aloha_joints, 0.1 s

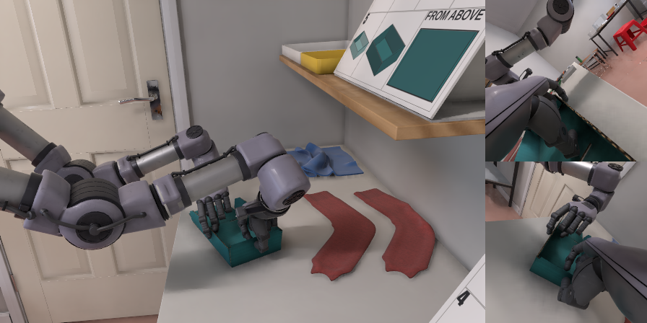R joints 51 -5 53 37 -102 -83, 619 -111 29, -1 4 -100, -9 99 4, 4, tips 16 34 107, 22 61 108, 5 44 72, -11 40 64, -27 37 58. L joints 34 -10 73 57 -100 -87, 550 -10 22, 7 -46 -88, 26 86 -43, 37, tips 15 -12 115, 24 -85 119, 5 -44 74, -11 -40 66, -27 -37 59. Torso joints 363. Base. Camera 413 -789 490, 25 90 -35, 95 -29 -6
[0.596, -0.177, 1.274, 0.986, -1.754, -1.523, 0.38, 0.015, -0.012, 0.115, 0.024, -0.085, 0.119, 0.005, -0.044, 0.074, -0.011, -0.040, 0.066, -0.027, -0.037, 0.059, 0.889, -0.088, 0.924, 0.648, -1.786, -1.441, 0.04, 0.016, 0.034, 0.107, 0.022, 0.061, 0.108, 0.005, 0.044, 0.072, -0.011, 0.040, 0.064, -0.027, 0.037, 0.058, 0.363, 0.000, 0.000, 0.000]

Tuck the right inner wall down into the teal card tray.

[0.588, -0.169, 1.253, 1.005, -1.744, -1.537, 0.54, 0.017, 0.003, 0.116, 0.024, -0.085, 0.119, 0.005, -0.044, 0.074, -0.011, -0.041, 0.066, -0.027, -0.037, 0.059, 0.883, -0.082, 0.935, 0.647, -1.793, -1.440, 0.00, 0.017, 0.042, 0.103, 0.021, 0.052, 0.103, 0.005, 0.044, 0.069, -0.011, 0.040, 0.061, -0.027, 0.037, 0.056, 0.362, 0.000, 0.000, 0.000]
